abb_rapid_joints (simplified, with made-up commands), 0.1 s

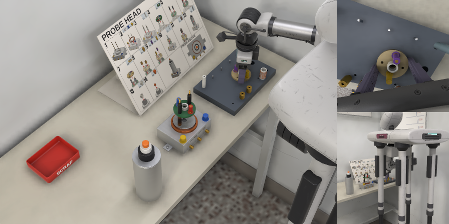R joints 90 89 -96 111 -94 84 -15, 625 -264 37, 0 0 -100, 59 -81 0, 66. Torso joints 687. Base. Camera -97 766 1258, 48 -45 -76, -70 -72 -1
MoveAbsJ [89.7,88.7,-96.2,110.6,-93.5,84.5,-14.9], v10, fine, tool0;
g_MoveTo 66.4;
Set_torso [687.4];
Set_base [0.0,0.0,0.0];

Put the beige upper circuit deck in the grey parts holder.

MoveAbsJ [89.7,88.8,-96.2,110.6,-93.5,84.5,-14.9], v10, fine, tool0;
g_MoveTo 80.4;
Set_base [0.1,0.0,0.0];
